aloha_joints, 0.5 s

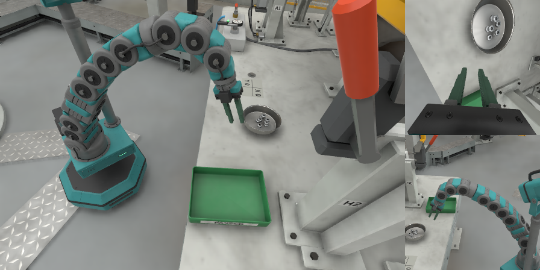R joints -38 11 -4 7 2 31 103, 563 451 96, 32 20 -92, 80 47 38, 27. Torso joints 112. Camera 872 37 579, -50 43 -75, 62 79 4
[-0.655, 0.195, -0.070, 0.128, 0.026, 0.543, 1.795, 0.34, 0.112]

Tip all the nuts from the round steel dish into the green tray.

[-0.710, 0.203, -0.081, 0.120, 0.104, 0.534, 1.622, 0.34, 0.112]
